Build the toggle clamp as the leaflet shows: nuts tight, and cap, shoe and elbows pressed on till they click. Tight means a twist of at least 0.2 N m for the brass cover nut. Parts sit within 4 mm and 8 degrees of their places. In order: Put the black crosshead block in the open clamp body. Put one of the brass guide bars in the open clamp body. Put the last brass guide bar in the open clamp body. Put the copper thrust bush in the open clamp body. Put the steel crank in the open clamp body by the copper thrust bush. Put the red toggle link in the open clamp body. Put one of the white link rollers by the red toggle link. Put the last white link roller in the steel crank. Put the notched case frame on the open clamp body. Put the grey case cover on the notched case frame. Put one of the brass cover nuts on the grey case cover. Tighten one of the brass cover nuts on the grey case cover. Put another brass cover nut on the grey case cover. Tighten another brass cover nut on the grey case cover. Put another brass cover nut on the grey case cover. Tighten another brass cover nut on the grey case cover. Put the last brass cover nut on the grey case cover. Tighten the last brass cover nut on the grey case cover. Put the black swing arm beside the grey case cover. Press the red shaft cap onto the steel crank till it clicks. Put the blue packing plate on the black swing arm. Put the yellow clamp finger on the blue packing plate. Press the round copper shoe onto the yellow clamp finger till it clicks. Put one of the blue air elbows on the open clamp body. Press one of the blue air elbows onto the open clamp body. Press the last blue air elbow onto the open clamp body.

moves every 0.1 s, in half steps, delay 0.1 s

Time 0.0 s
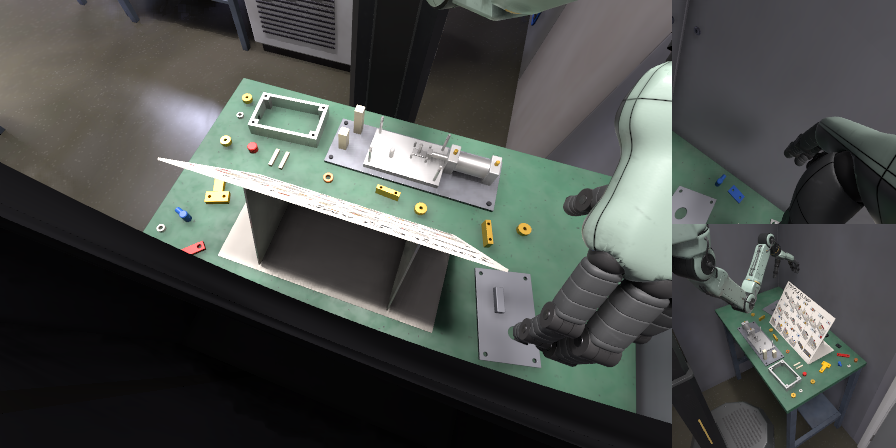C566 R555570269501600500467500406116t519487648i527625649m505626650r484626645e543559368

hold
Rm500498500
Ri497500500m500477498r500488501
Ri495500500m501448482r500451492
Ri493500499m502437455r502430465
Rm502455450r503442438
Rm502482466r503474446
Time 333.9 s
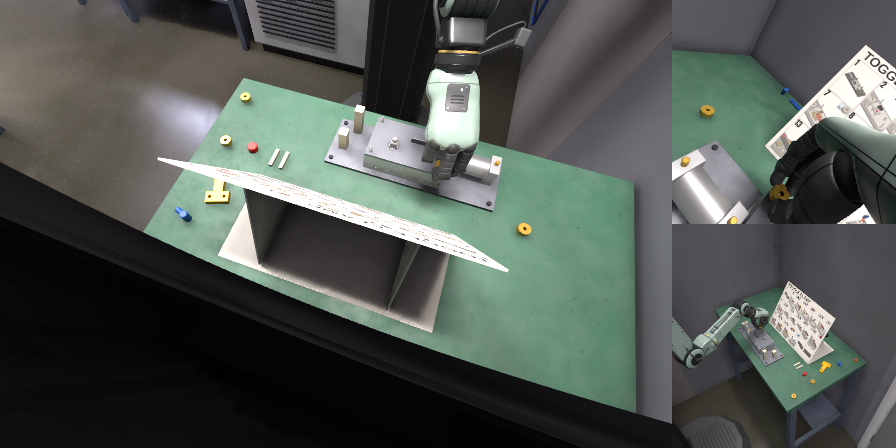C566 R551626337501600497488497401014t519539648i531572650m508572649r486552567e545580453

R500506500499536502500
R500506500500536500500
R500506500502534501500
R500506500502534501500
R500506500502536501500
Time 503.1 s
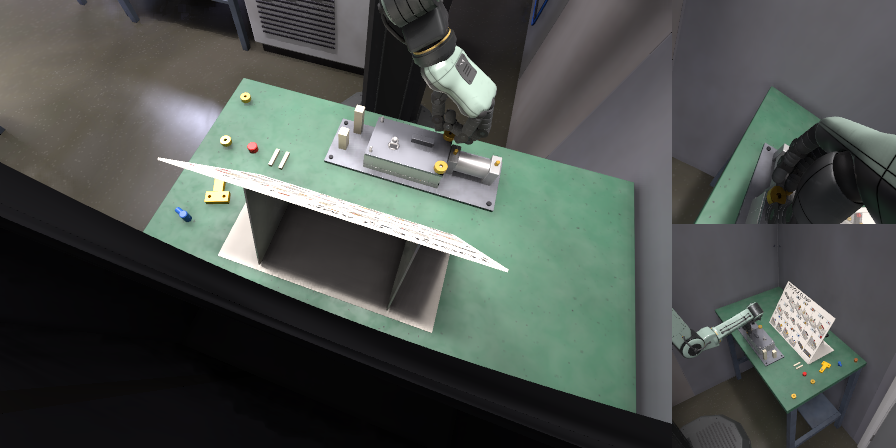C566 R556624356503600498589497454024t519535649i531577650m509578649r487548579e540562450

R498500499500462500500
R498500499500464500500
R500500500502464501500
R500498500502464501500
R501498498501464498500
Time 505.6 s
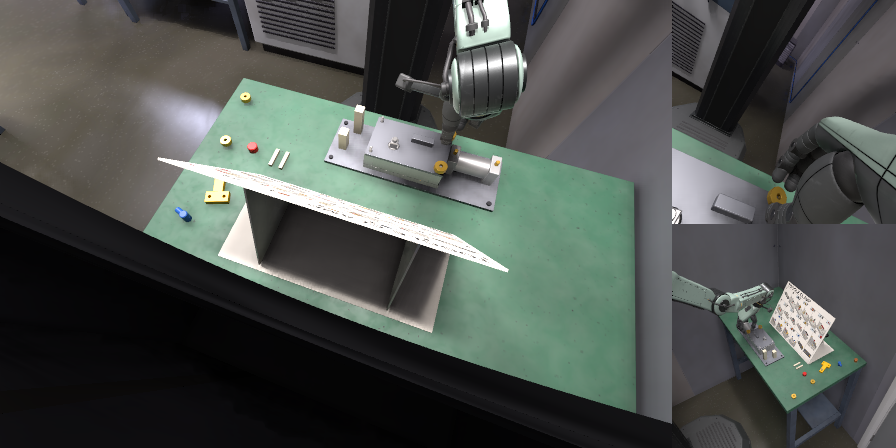C566 R556625354501600503549497587024t519535649i531577650m509578649r487548579e544538404

R503506500500462500500
R503504500502466501500
R500502500502480501500
hold
hold
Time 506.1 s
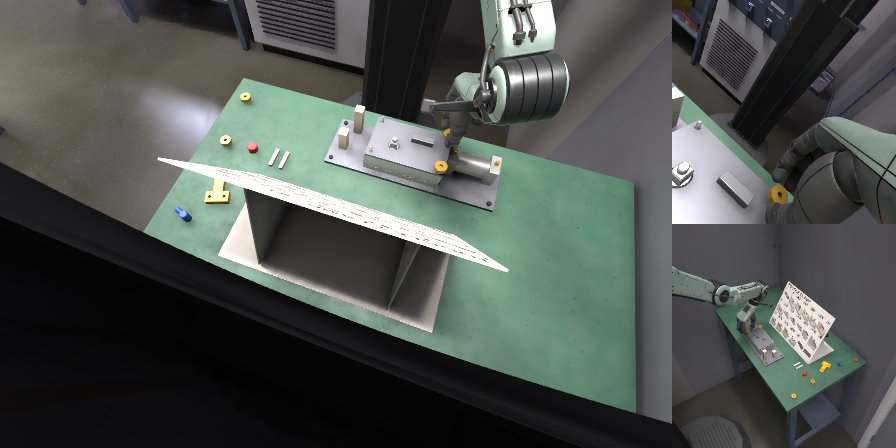C566 R556626354500600503520497598024t519535649i531577650m509578649r487548579e550532399

R498500499t500501500i500499500m500499500
R498502499t500505500i500496500m500496500
hold
Rt500501500i500496500m500496500
Rt500499500i500496500m499500500
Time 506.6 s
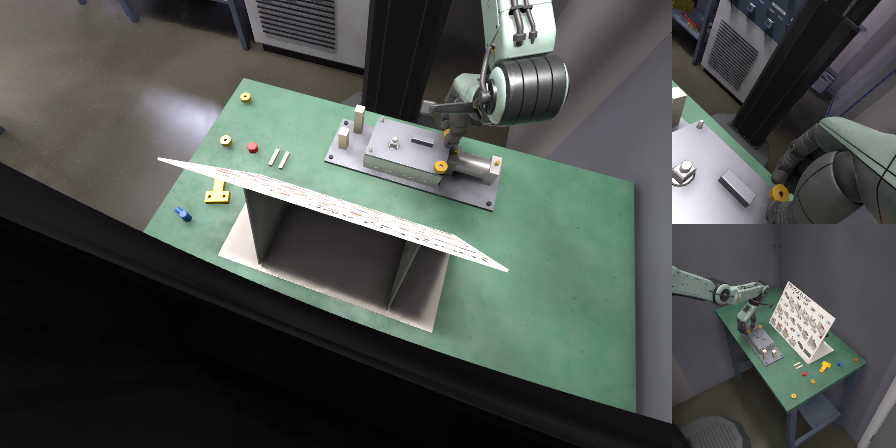C566 R556626354500600503520497598020t519537649i531575650m509576650r487548579e549531398

Rt500504499i500499500m500499500
Rt501514496i499496498m500495498r500501498
Rt502518495i499495498m500493497r500500496
Rt501514496
Rt501515495i499494498m499493497r500500497
Rr500500497
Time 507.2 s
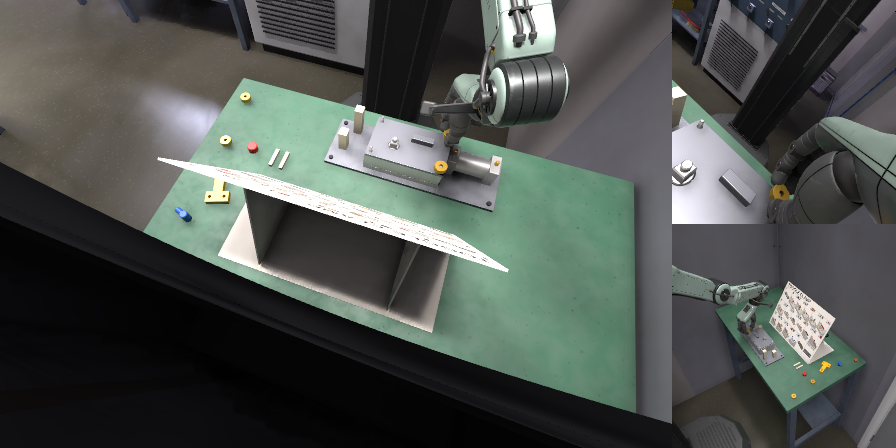C566 R556626353500600503520497598015t520539648i531572649m508574649r487548576e549531398

Rt502516495r500500497
Rt502519494i499493498m500493497r500501497
R502500501500502500500t502522493i499491497m500491496r500501497
R500500503500516500500r500501497
R500498503500530500500i498491497r500501497
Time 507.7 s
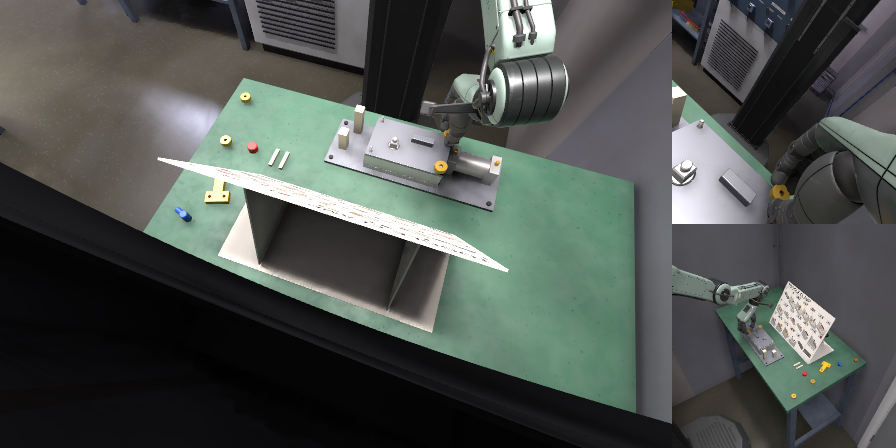C566 R556626353500600503520497598014t520540648i531572649m508573649r487549571e549531398

R500500503500536500500
R499500502500536500500
R500498503498536499500t503521493r500502499
R500498503498538499500
R499498502500538500500
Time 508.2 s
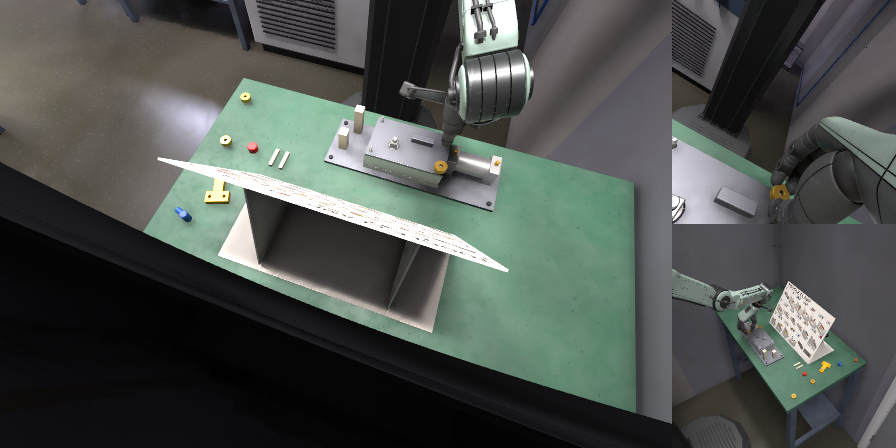C566 R556626354501600503550497587014t519540648i531572649m508573649r487551568e544537403

R499500502501538498500
R499498502501538498500
R500498503498538499500
R500500503498538499500
R499498502500536500500
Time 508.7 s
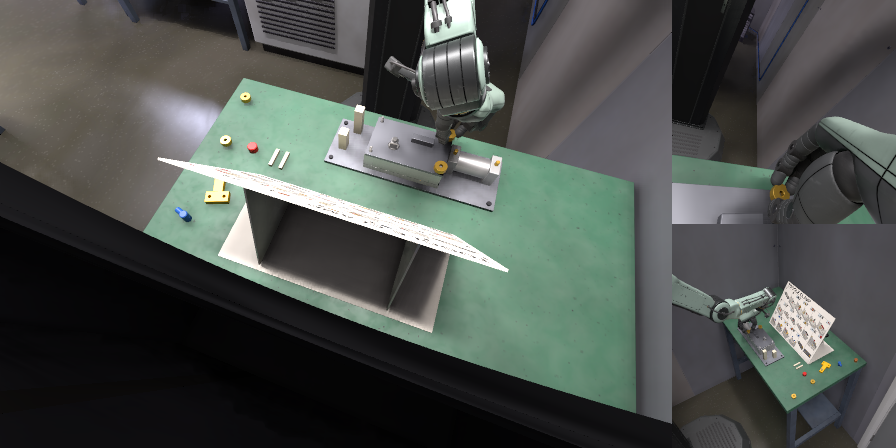C566 R555626354502600502577497563014t519540648i531572649m508573649r487552568e540544412

R499498502500536500500
R500500500500538500500
R500498500498538499500
R499498502498536499500
R499500502500536500500t503514496i499494498m500494498
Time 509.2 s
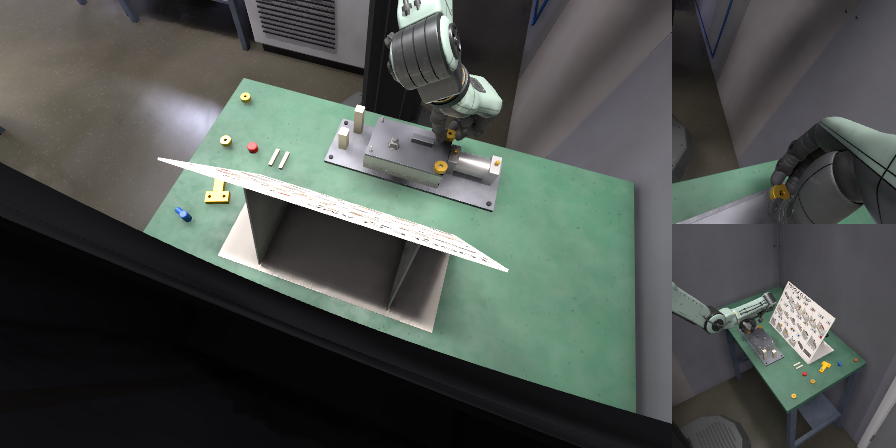C566 R555626355502600502595497532014t519540648i531572649m508573649r487552568e538551422

R500500500500538500500t503516495i499493498m500493498
R502498501498538499500t504518494i498491497m500492497
R500498503498536499500t503521493i498490496m500491496
R499500502500536500500t503519494i498491497m500492497
R500500500499536502500t503521493i498490497m499491496
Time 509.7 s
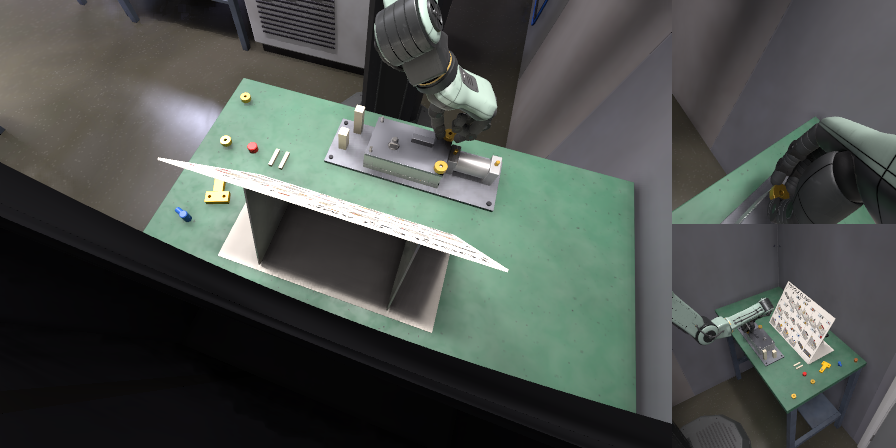C566 R556626355503600501600497497014t520540648i531572649m508574649r487552568e538556434

R502498501499536502500
R502500501500536500500t502517494i498491497m500492497
R500500500498536499500t502515495i498493497m500494497
R500500500498536499500t503517494i498492497m500493497
R500500500500536500500t502514496i499493498m500494498
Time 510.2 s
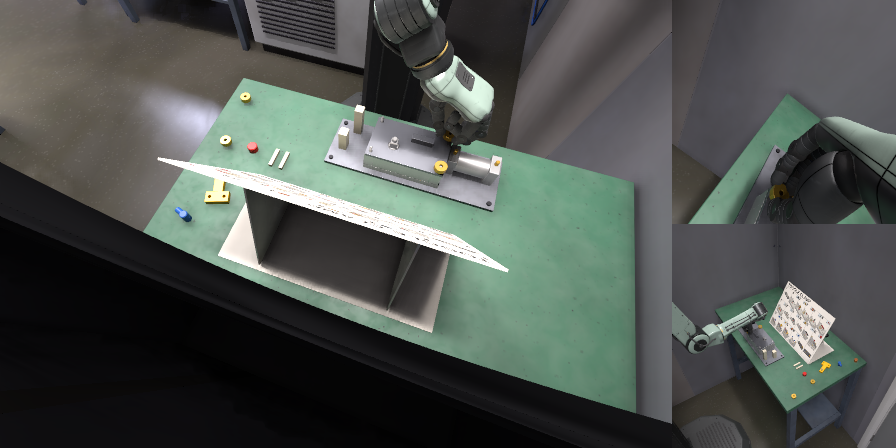C566 R556626356503600500593497463014t520540648i531573650m508573649r487552568e539561446

R500500500499536502500
R500500500499536502500
R502500501500536500500
R500500500500536500500
R500500500499536502500t502515495i498492497
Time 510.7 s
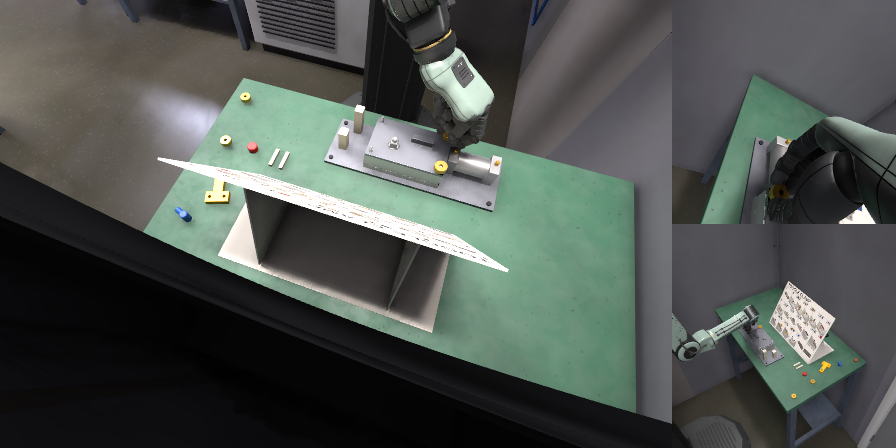C566 R556626356503600499574497433014t520540648i531573650m508574649r487552568e542563457

R500500500499536502500t501514496
R500500500500536500500
R500500500498536499500t502516495m500493497
R500500500497536500500t502515495m500494497
R500500500499538502500
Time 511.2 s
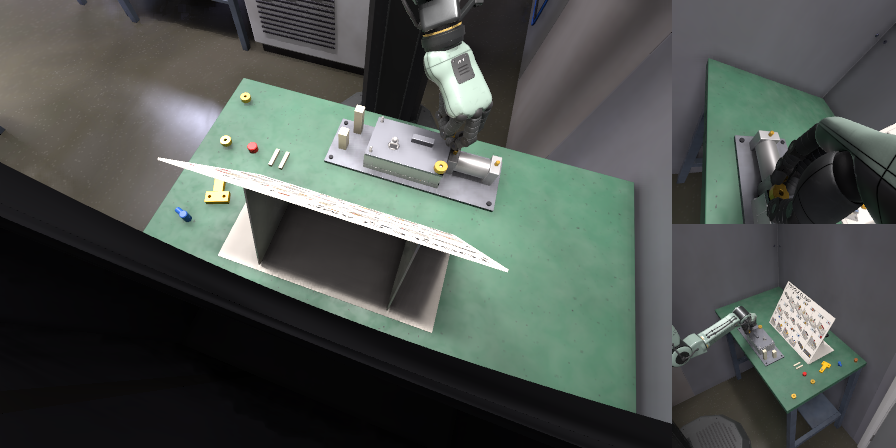C566 R557626356502600498546497411014t520540648i531573649m508573649r487552568e543564466

R500498500500536500500m500494498
R500498500500536500500t501517494i498491497m500493497
R500500500500536500500t502519494i498490497m499492497
R500500500500536500500t501517494i498491497m499493497
R500498500499536502500t502519494i498490497m500492497
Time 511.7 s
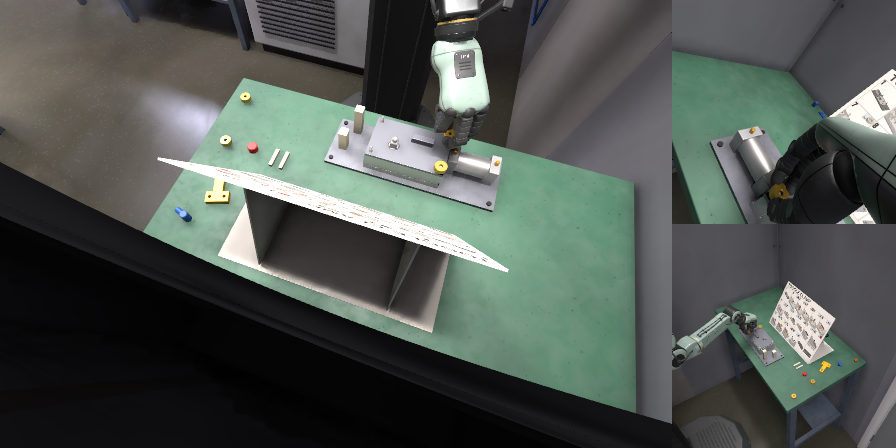C566 R557626356501600497512497401014t520540648i531573649m508573649r487552568e544564472

R498498499499538502500t502520493i498489496m500492497
R498500499500538500500
R498498499500536500500
R498498499500536500500
R498500499500536500500
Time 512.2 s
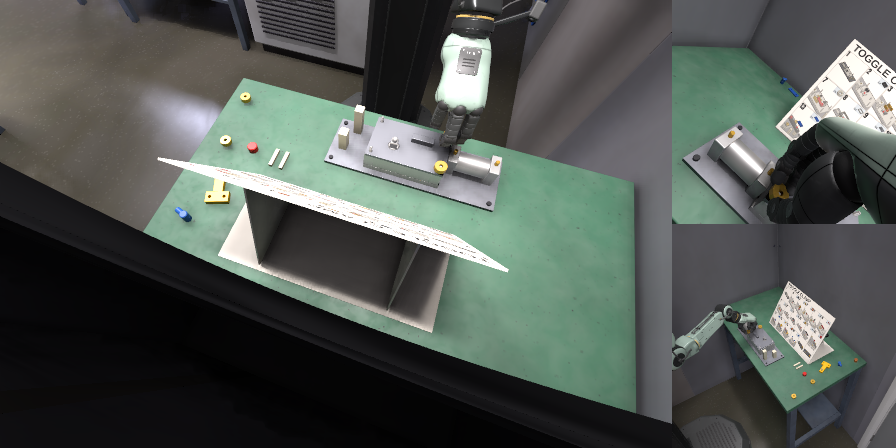C566 R558626356500600497477497403014t520540648i531573649m508573649r487552568e544564472

R498498499502536501500
R498498499502538501500
R498500499500538500500
R497500500501536498500
R497498500503536500500
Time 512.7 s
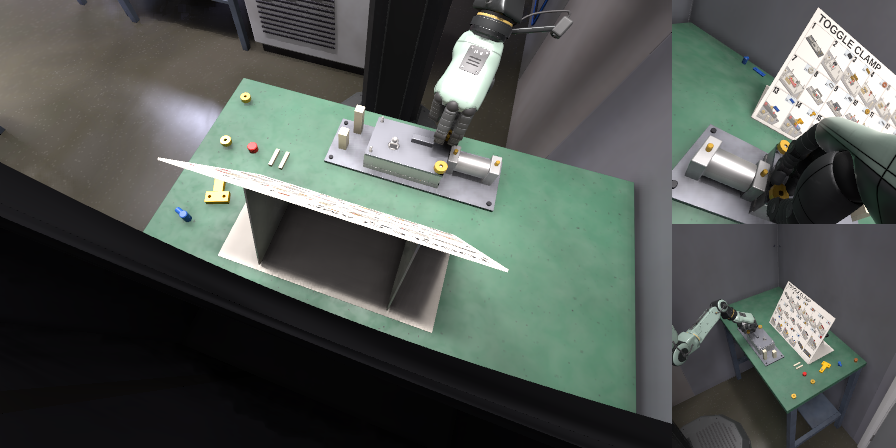C566 R558626355499600497447497415014t520540648i531572649m508573649r487552568e546564466

R498500499502538501500
R497500500502538501500
R497498500503536500500
R497498500503536500500
R497498500502536501500
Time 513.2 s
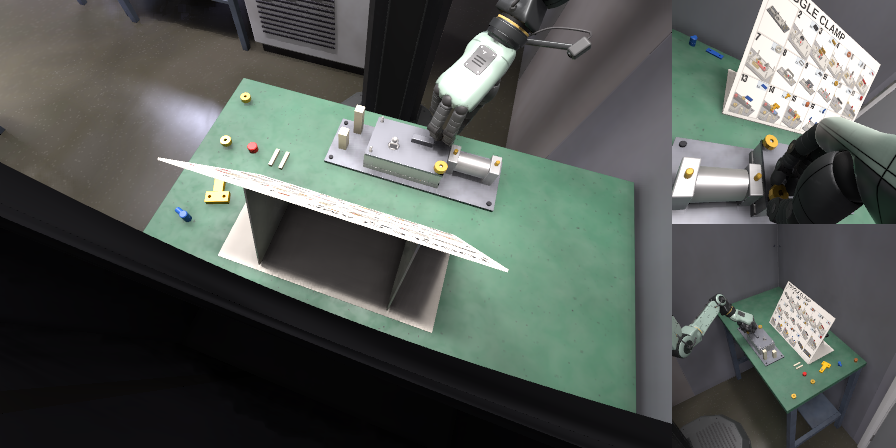C566 R558626355498600497421497439014t520540648i531572649m508572649r487552568e550563458

R497500500502538501500
R497500500501538498500
R497498500503534500500
R497498500503522500500t501521493
hold
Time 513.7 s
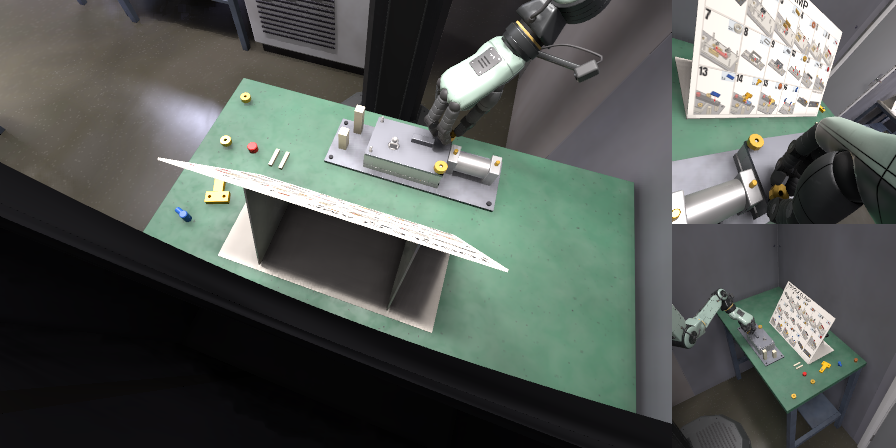C566 R558626354497600498404497472014t520540648i531572649m508572649r487552568e554560447

hold
R496500502502516501500
R496500502502532501500
R497500500503536500500
R497500500501536498500
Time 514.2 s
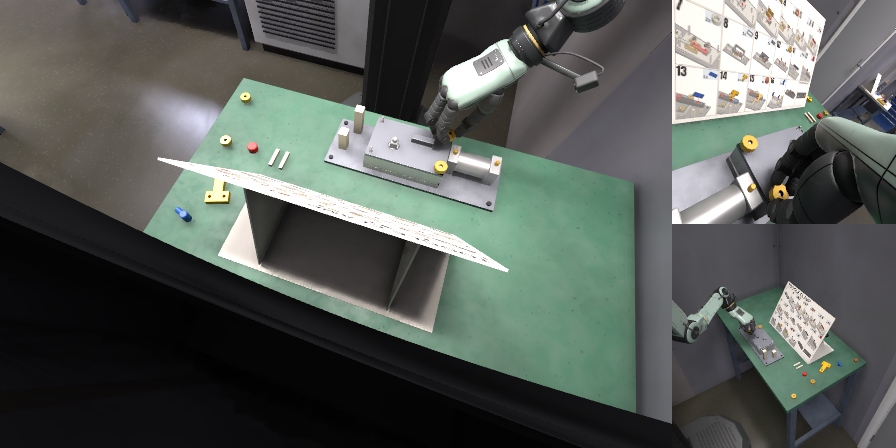C566 R558626354497600498401496484014t519540648i531572649m508572649r487552568e557559442

R496500502501538498500
R496498502503538500500
R499500502503536500500
R499500502503536500500
R496498502501538498500
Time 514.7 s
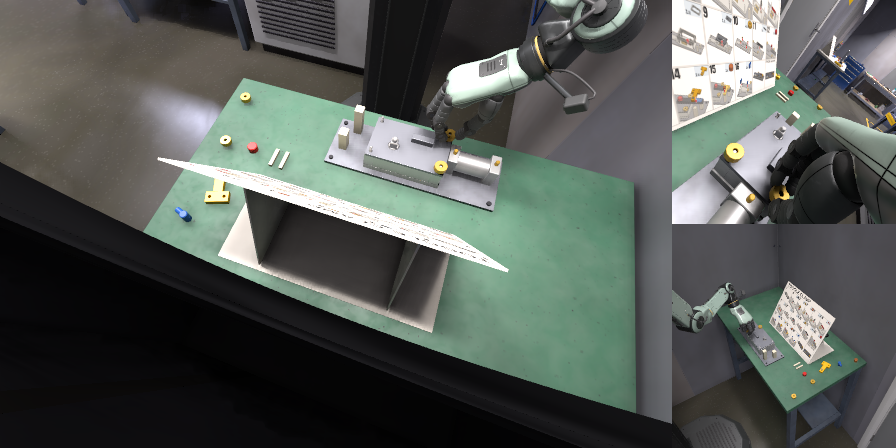C566 R558626353496600499403497522013t518540648i531572649m508573649r487552568e560554431

R496498502501538498500
R498500503503538500500
R498500503503536500500
R498500503501536498500
R498500503501538498500t504521493
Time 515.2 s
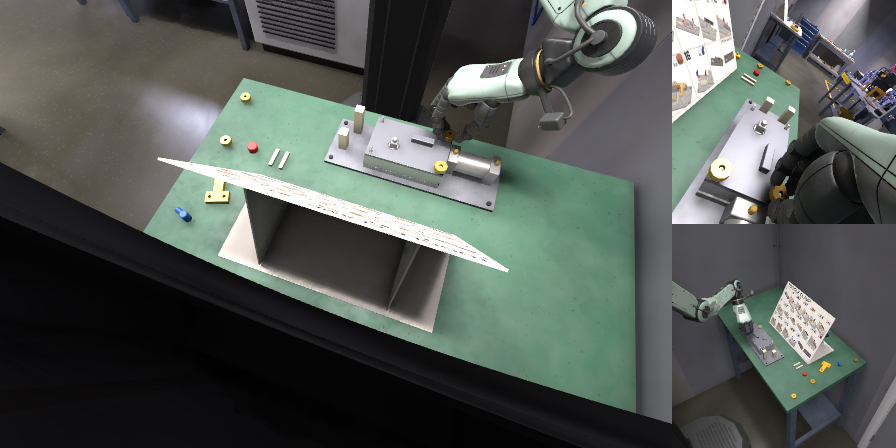C566 R558626353496600500416497555013t518540648i531571649m508573649r487552568e561547419

R498500503502538497500
R498500503502536497500
R498498503501536498500
R498498503501534498500
R499500502501522498500
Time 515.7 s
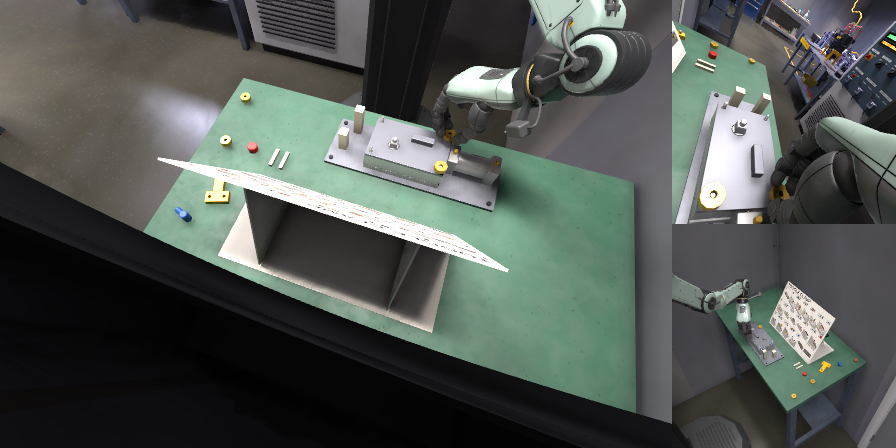C566 R557626353497600501438498578013t519540648i531571649m508573649r487552568e560541410

hold
hold
Rt503514496i498494498m500495498
Rt501505499i499498500m500498500
Rt500499500i500501500m500501500
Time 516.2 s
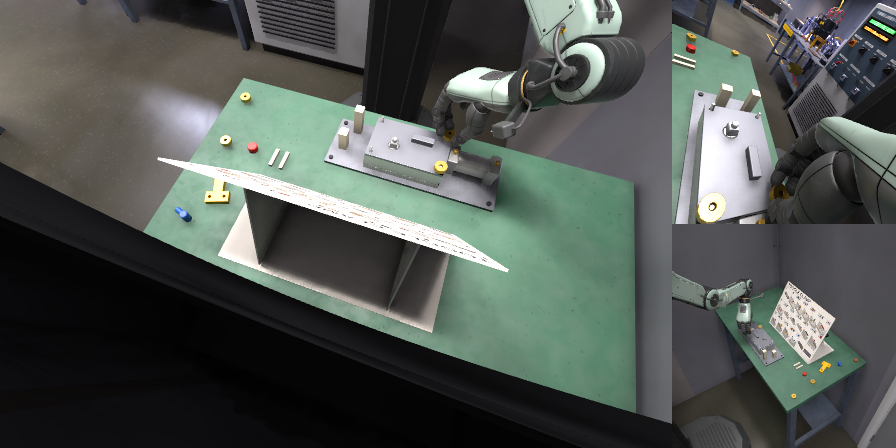C566 R557626353498600501449498586014t519540648i531572649m508573649r487552568e559539407

hold
Rm500501500
Rt500500499i500501500m500501500
Rt500499500i500503500m500503500
Rt500499500m500503500
Rt500499500m500502500
Ri500499500m500500499
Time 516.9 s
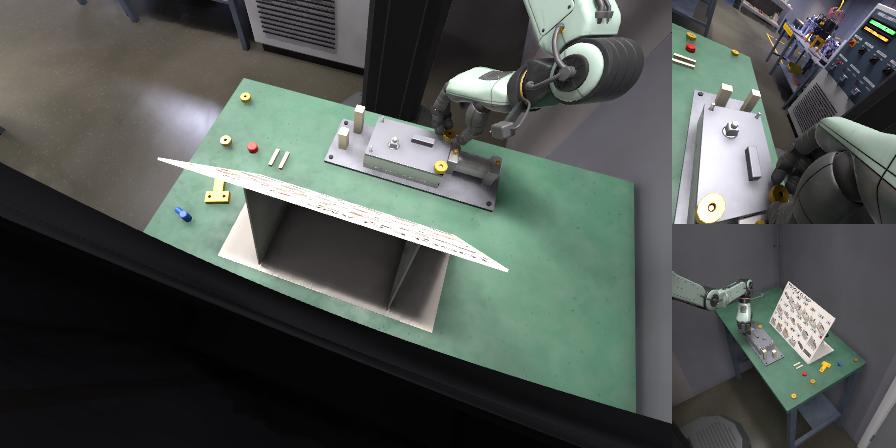C566 R557626353498600502449497586022t519536649i531576649m507577649r487552568e559539407

Rm500499500
Ri500499500r500499501
Rt501499500i500501500m500501500r500498505
R500498500500498500500i500502500m501501500r500497508
R499496502500484500500r500497508
R500494503500468500500i500502501r500499506
R502492501500464500500r500500504
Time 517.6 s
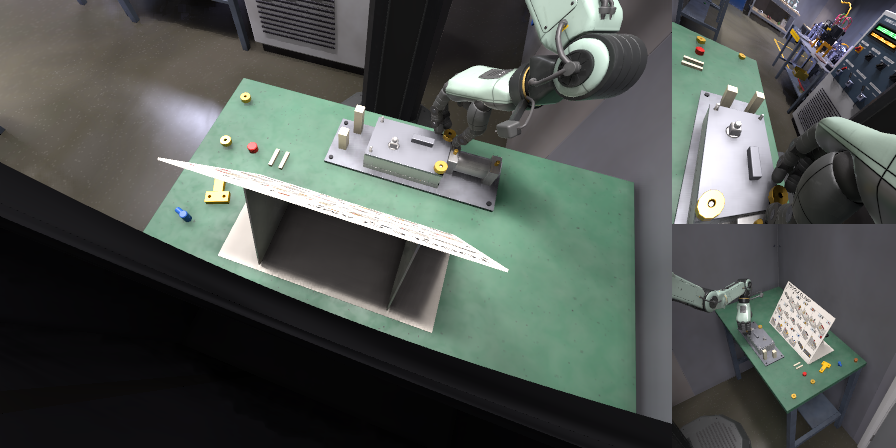C566 R557626353498600502444498583023t519535648i531576649m508577649r487549575e560540409

R502492501500462500500
R500496500500462500500
R500500500499462502500
R500500500499462502500
R500500503499464502500
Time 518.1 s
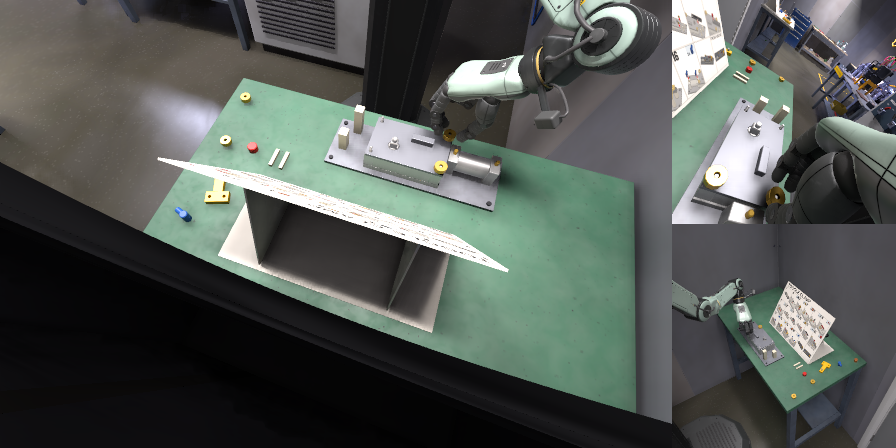C566 R557625353498600501416498554024t519535648i531578650m508577649r487549579e561547419

R502500501500464500500
R500500500500462500500
R499500502499462502500m500501501
R500502503499464502500
R502502501500464500500
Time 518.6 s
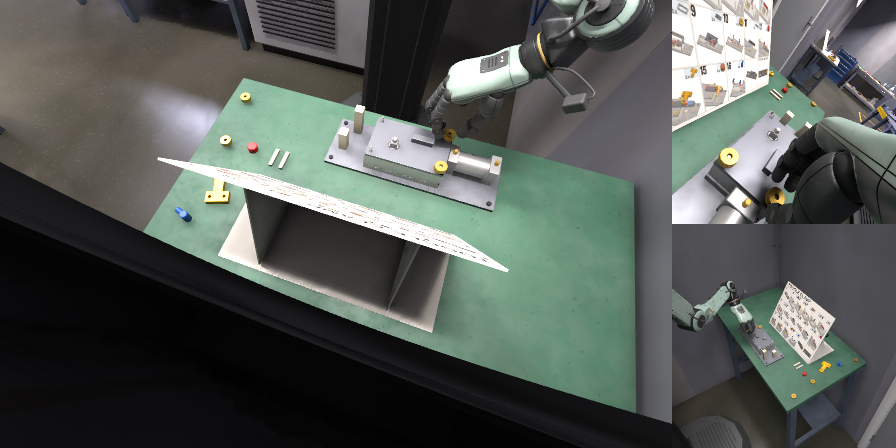C566 R558624354497600500402497521024t519535648i531578650m508578650r487549579e560554430

R500500500500464500500
R499500502498462499500
R499500502498462499500
R499500502499464502500
R500500500499464502500
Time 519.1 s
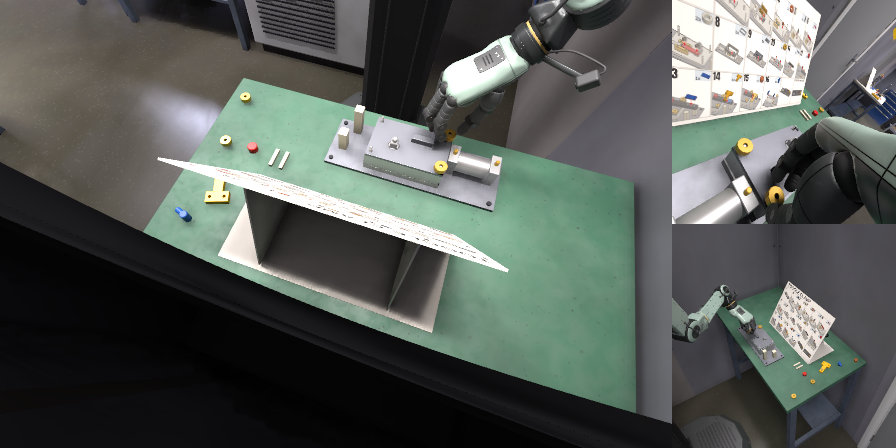C566 R558624354498600500401498488024t519535648i531578650m508578650r487549579e556559442

R502502501500462500500
R499502502498462499500
R499500502498464499500
R499500502500464500500
R499500502500464500500
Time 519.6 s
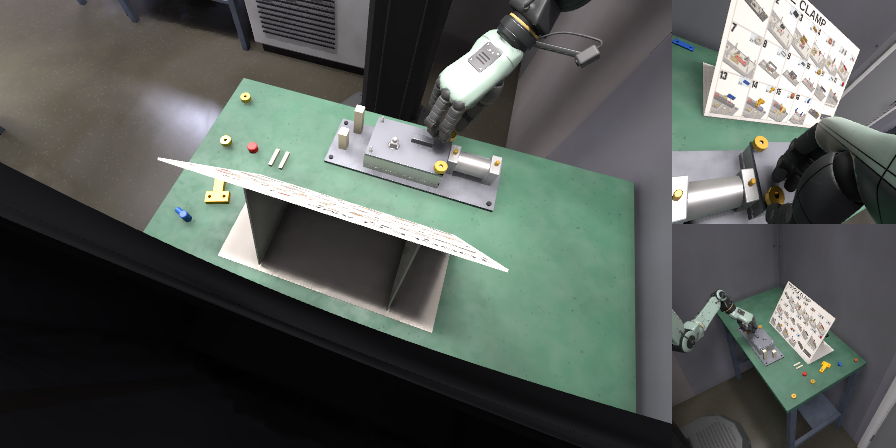C566 R558624355498600499411497454024t519535648i531578650m508578650r487549579e552562453

R500500500498462499500
R500500500498462499500
R499500502498464499500
R499500502498464499500
R499500502498464499500
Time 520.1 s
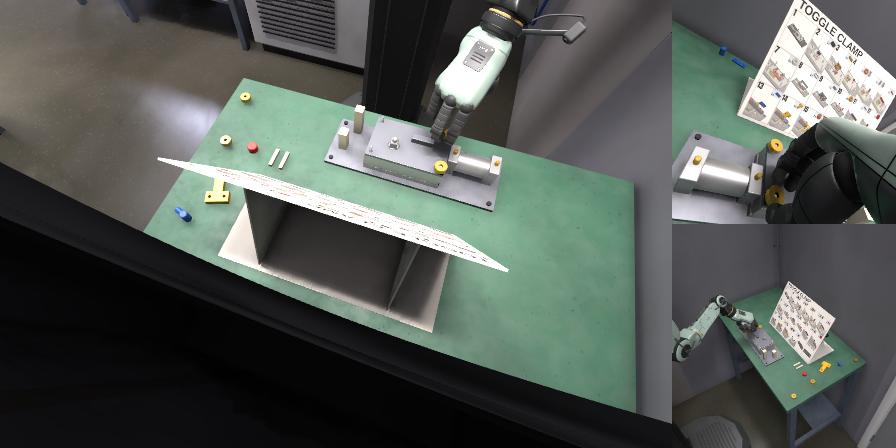C566 R558624355498600498434498425024t519535648i531578650m508578650r487549579e547564463

R499500502500462500500
R498500499500462500500
R499502502498464499500
R499500502498464499500
R499500502498462499500
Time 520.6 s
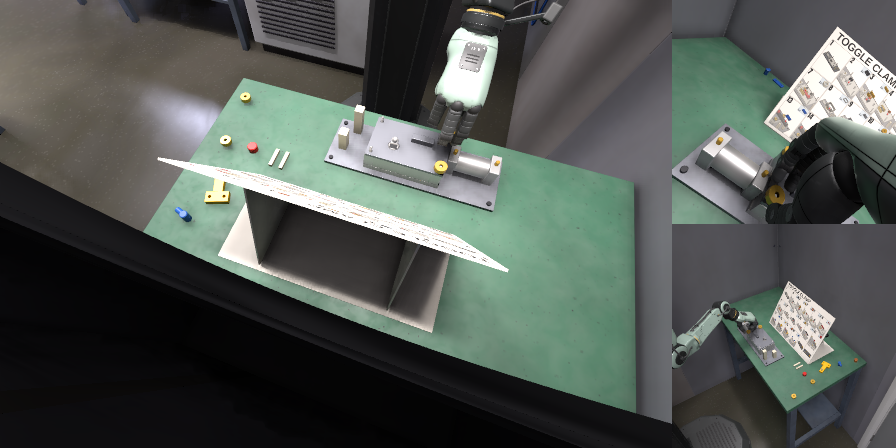C566 R558625356500600498468498405024t519535648i531578650m508578650r487549579e545564470

R500500500500462500500
R500500500500464500500
R498498499498464499500
R497500500500462500500
R499500502500462500500
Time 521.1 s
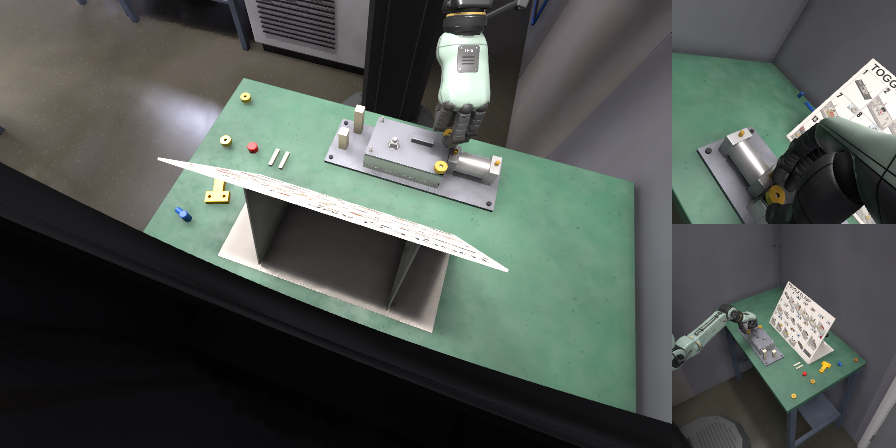C566 R557624356501600497504497400024t519535648i531578650m508578650r487549579e544564472

R500500500500464500500
R498500499500464500500
R498500499500462500500
R498500499501462498500
R498500499501462498500
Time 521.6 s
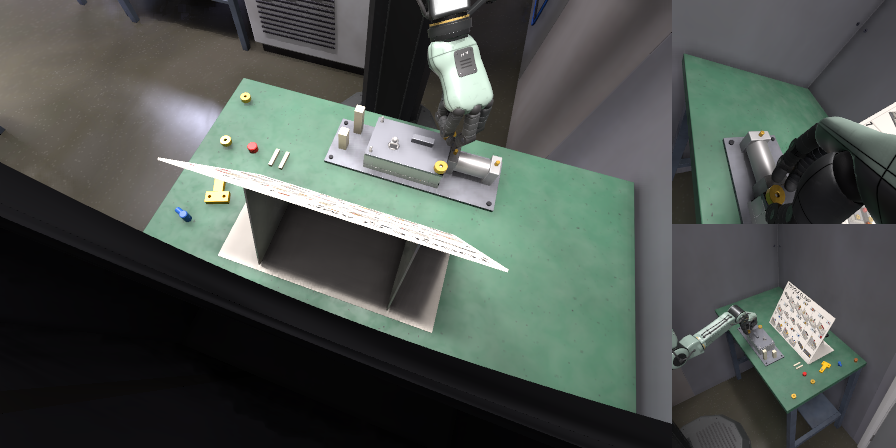C566 R557625356501600497540497408024t519535648i531578650m508578650r487549579e544564469

R498500499500462500500
R500500500500464500500
R500500500500464500500
R500500500502462501500
R498500499503462500500
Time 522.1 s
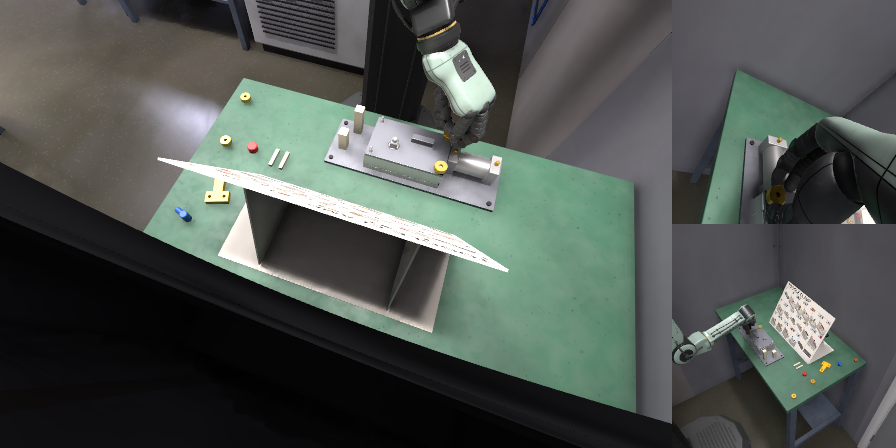C566 R556625356502600498570497428024t519535648i531578650m508578650r487549579e542563461

R498500499501464498500
R498500499500464500500
R498500499500462500500
R500500500501462498500
R500500500503464500500
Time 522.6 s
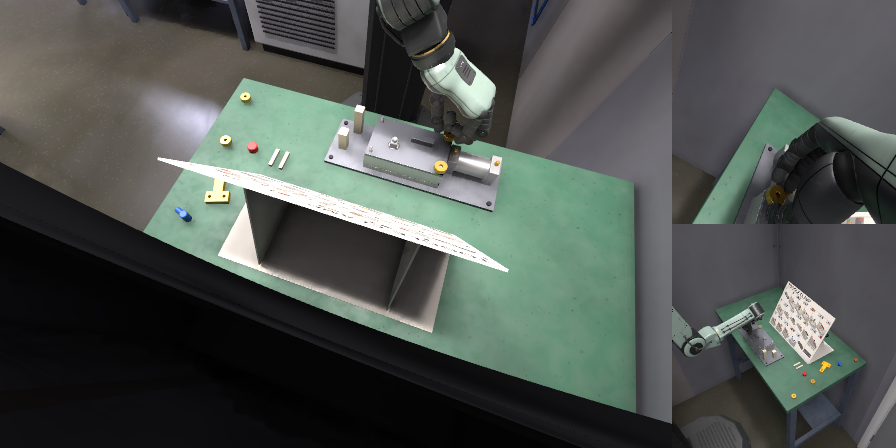C566 R556625356503600499591497458024t519535648i531578650m508578650r487549579e540561450

R500500497502464501500
R500500497500462500500
R500498500500462500500
R500498500502464501500
R500500500502464501500
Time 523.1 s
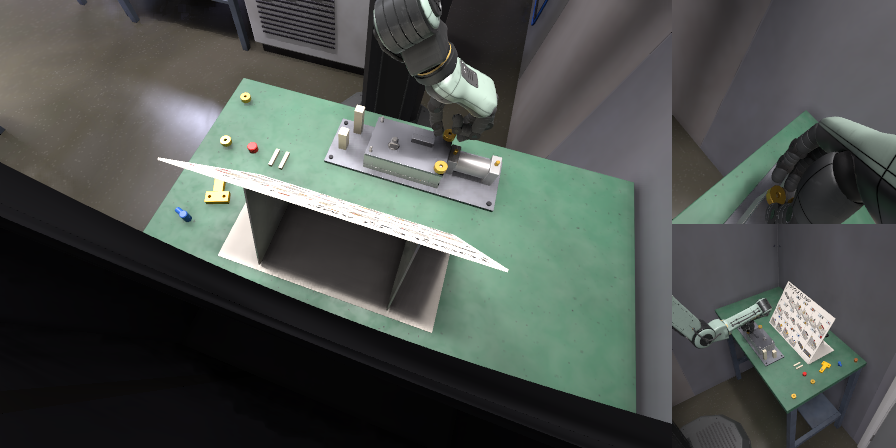C566 R556625355503600499599497490024t519535648i531578650m508578650r487549579e538558437

R500500500500462500500
R501500498501466498500
R501498498503480500500
hold
R499500502
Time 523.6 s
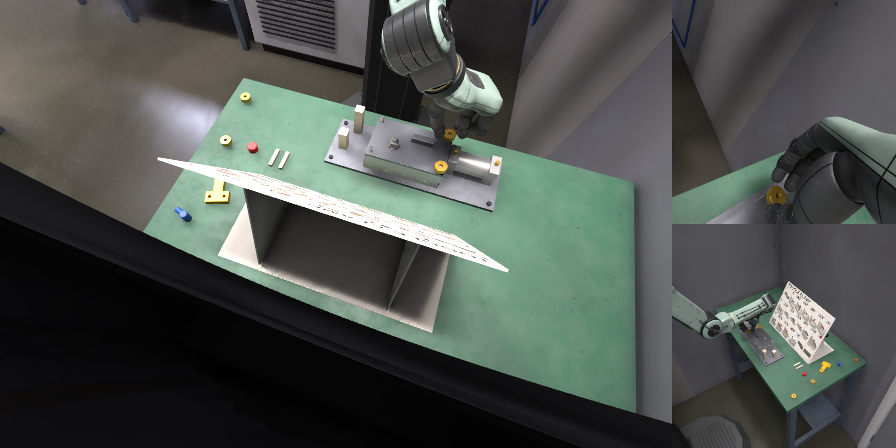C566 R556624355503600501598497521024t519535648i531578650m508578650r487549579e537553427

hold
R500500500500498500500
R500500500500484500500
R498500499500468500500
R500500497500462500500
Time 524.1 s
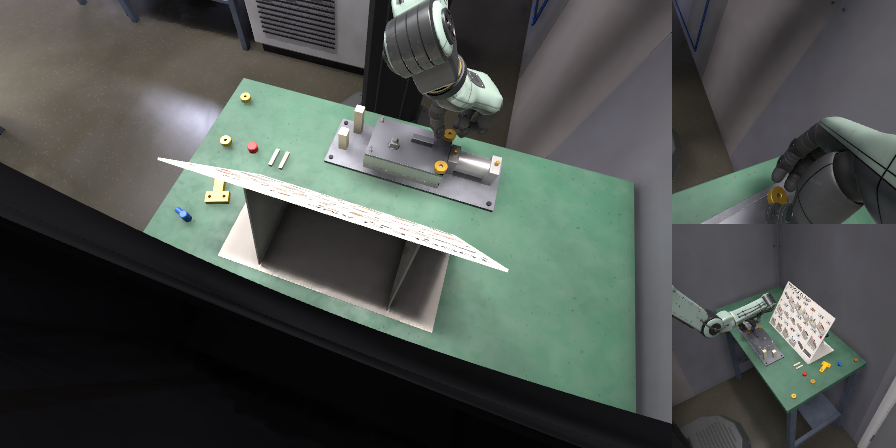C566 R555625355503600502596497529024t519535648i531578650m508578650r487549579e538552425

R501500498500462500500
R503498500500464500500
R500498500500464500500
R500500500500462500500
R501500498502462501500
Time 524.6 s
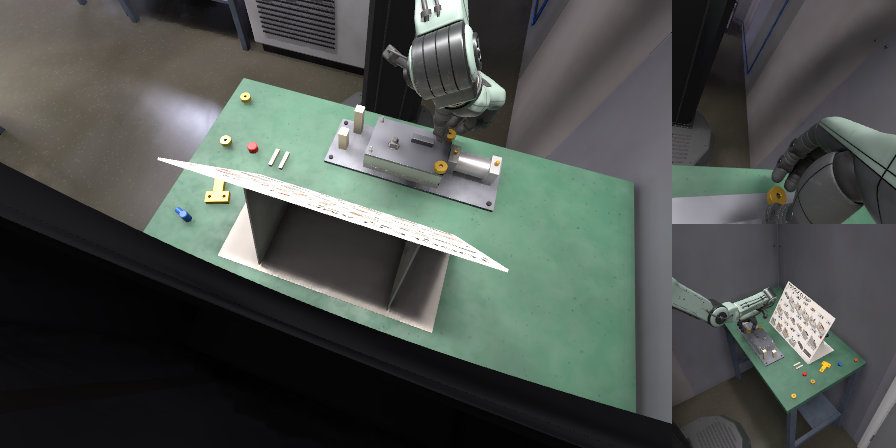C566 R555625355503600502579497561024t519535648i531578650m508578650r487549579e539546414

R501498498500464503500
R500498500499464502500
R500500500500462500500
R502502501500462500500
R501504498500464500500
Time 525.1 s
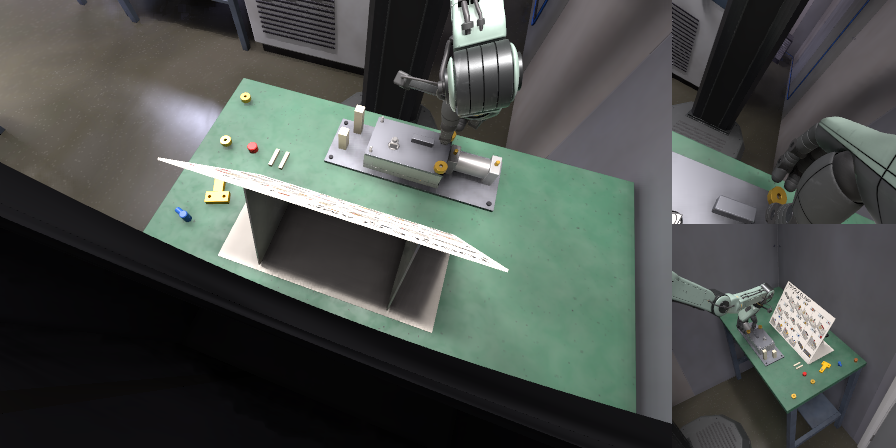C566 R555625354501600502555497584024t519535648i531578650m508578650r487549579e543539405

R503506500502464501500
R501504498502462501500
R500504500500464500500
R500502500499480502500
hold
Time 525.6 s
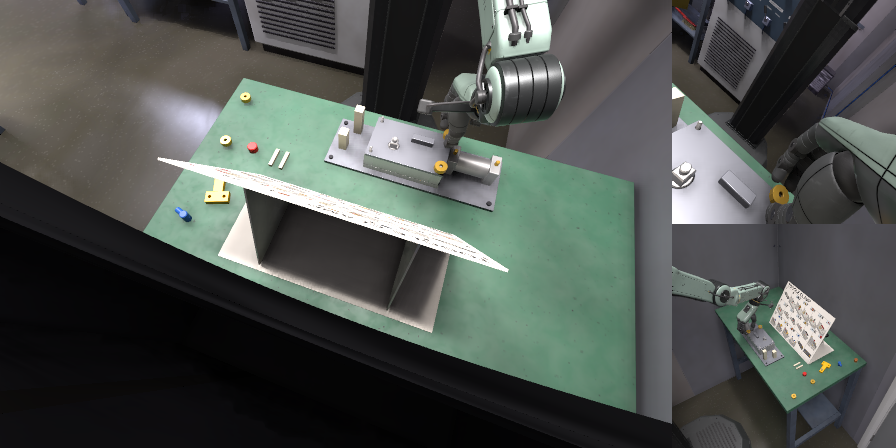C566 R556626354501600503522497598024t519535648i531578650m508578650r487549579e549532399

R500500500500500500500
hold
R500500500
hold
Rt500501501i500498500m500497500
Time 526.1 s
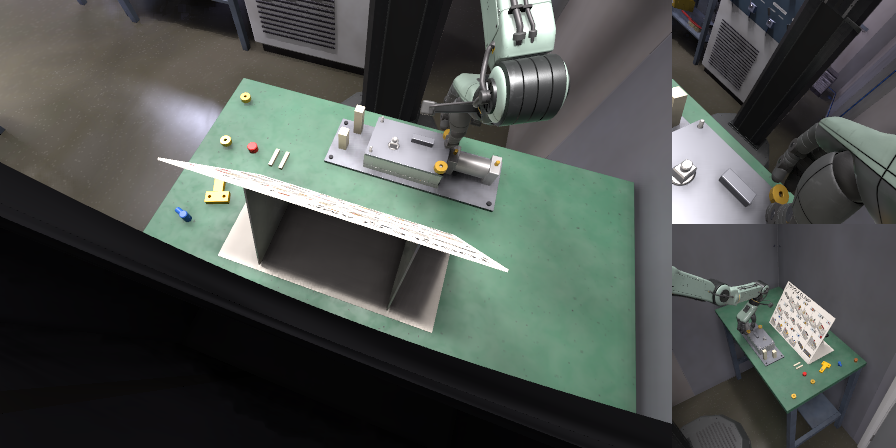C566 R556626354500600503519497598024t519535648i531578650m508578650r487549579e549532399

Rt500504501i500494500m500494500
R502502501t500505500m500494500
Rt500506500i499494500m500494500
Rt500501499m500500499
Rt501510497i499496498m499495497r500500499
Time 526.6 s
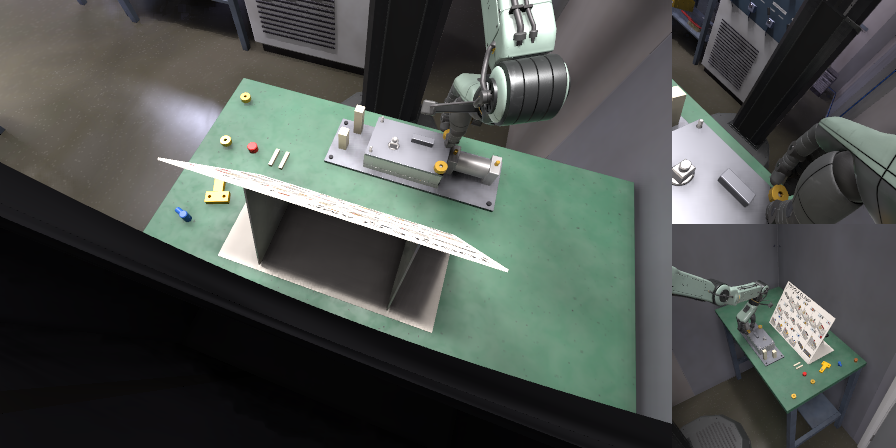C566 R556626354500600503519497598017t520537650i531572651m509573651r487549579e550532399

Rt501519494i499492497m499491496r500500496
hold
Rm500493498r500500496
Rm500493497r500500497
Rr500500497
Rr500501497
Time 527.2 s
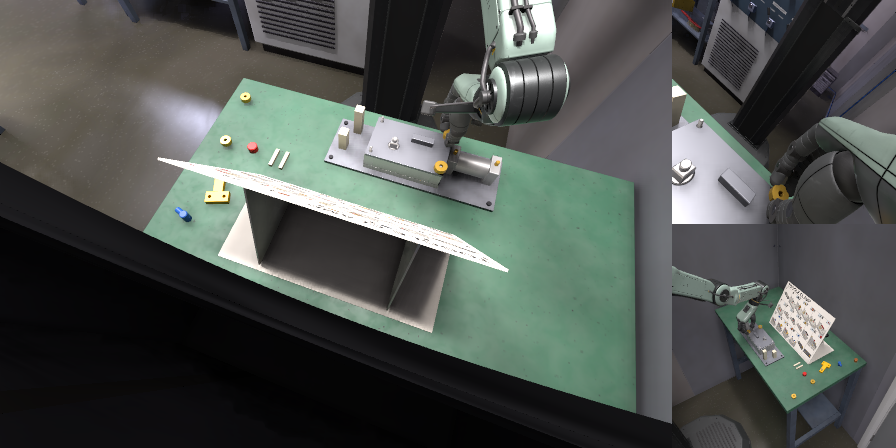C566 R556627354500600503519497598014t520539649i531571650m508572650r487549574e550532398

hold
Rt501518494i498492497r500501497
R500500500500502500500t501519494r500501497
R499500502500516500500i498491497m499492497
R499500502500530500500r500501498
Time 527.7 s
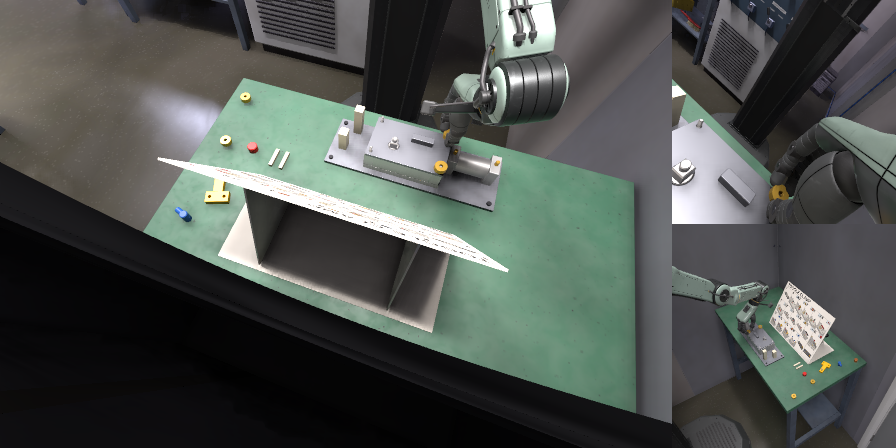C566 R556627354500600503520497598014t520539649i531571650m508572650r487550569e549532398

R499500502500534500500t502520493m500491496
R500500500500536500500t503523493i498490497
R500500500500538500500t503523492i498489496m500490495
R499500502500538500500
R499500502500536500500
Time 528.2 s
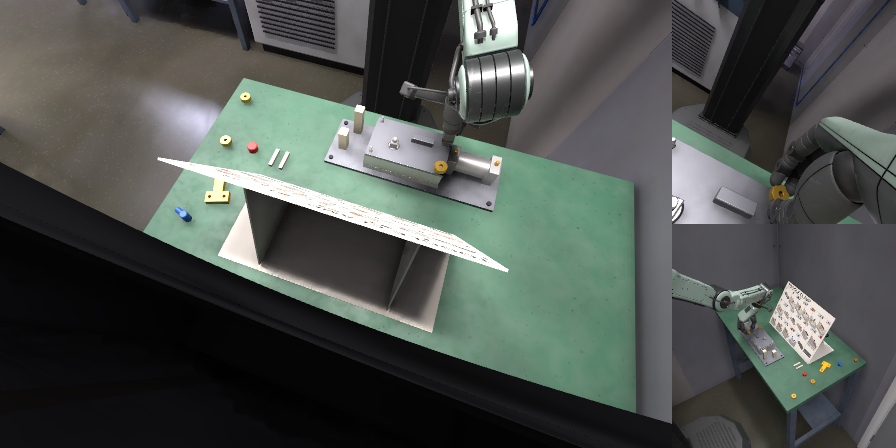C566 R556627354501600503550497586014t519539649i531571650m508572650r487551567e544537403

R499498502498536499500
R499498502498536499500
R499500502500536500500
R499498502500536500500
R499498502498536499500
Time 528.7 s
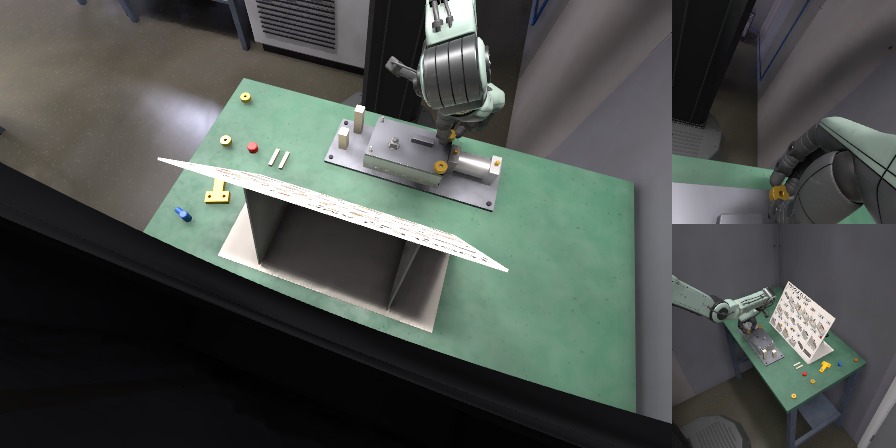C566 R556627354501600502577497564013t518539648i531571650m508572650r487551567e540544411

R500500503498538499500
R500498503500538500500t505523492
R500498500500536500500
R500500500500536500500
R500500503498536499500
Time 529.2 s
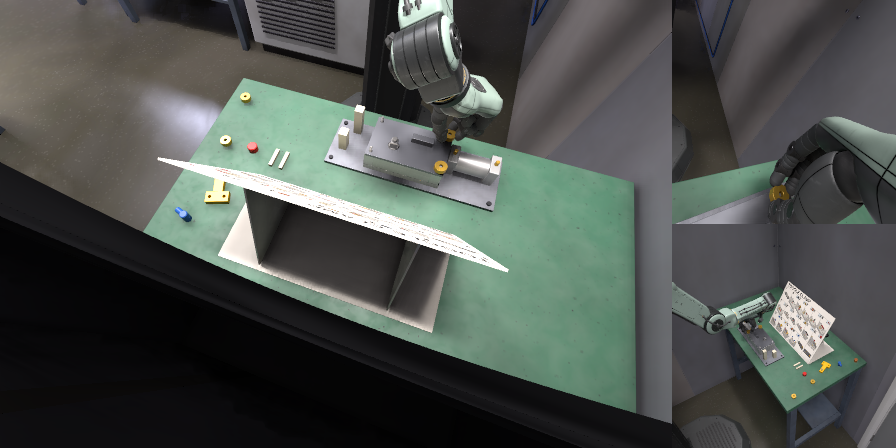C566 R556627355502600502595497533013t519539648i531571650m508572650r487551567e538551422

R500500503498536499500
R499498502500536500500
R499498502500536500500
R500498503500538500500
R500498503499538502500
